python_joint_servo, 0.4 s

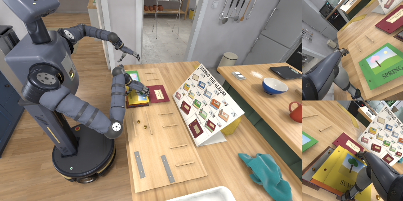R joints 51 23 -64 119 24 -103 71, 481 -30 62, 1 3 -100, 100 0 1, 96, tips 15 -25 115, 21 118 117, 4 118 118, -13 118 115, -28 109 99. L joints 40 78 -43 129 53 -70 51, 467 319 103, 1 0 -100, -100 -1 -1, 96, tips 15 35 107, 21 -129 108, 5 -130 109, -13 -130 105, -30 -124 84. Torso joints 629. Base. Camera 369 -740 725, 21 68 -71, 97 -22 7
right.servo_j([0.897, 0.394, -1.113, 2.085, 0.410, -1.789, 1.237])
right.gripper.move(0.096)
right.move_thumb(0.015, -0.025, 0.115)
right.move_index(0.021, 0.118, 0.117)
right.move_middle(0.004, 0.118, 0.118)
right.move_ring(-0.013, 0.118, 0.115)
right.move_little(-0.028, 0.109, 0.099)
left.servo_j([0.704, 1.360, -0.742, 2.254, 0.932, -1.216, 0.895])
left.gripper.move(0.096)
left.move_thumb(0.015, 0.035, 0.107)
left.move_index(0.021, -0.129, 0.108)
left.move_middle(0.005, -0.130, 0.109)
left.move_ring(-0.013, -0.130, 0.105)
left.move_little(-0.030, -0.124, 0.084)
torso.move(0.629)
base.move(0.000, 0.000, 0.000)

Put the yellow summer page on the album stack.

right.servo_j([0.885, 0.385, -1.127, 2.082, 0.394, -1.787, 1.245])
right.move_thumb(0.014, -0.024, 0.116)
right.move_index(0.021, 0.111, 0.121)
right.move_middle(0.004, 0.116, 0.119)
right.move_ring(-0.013, 0.116, 0.116)
left.servo_j([0.703, 1.361, -0.742, 2.254, 0.932, -1.213, 0.895])
left.move_thumb(0.015, 0.036, 0.107)
left.move_ring(-0.013, -0.130, 0.106)
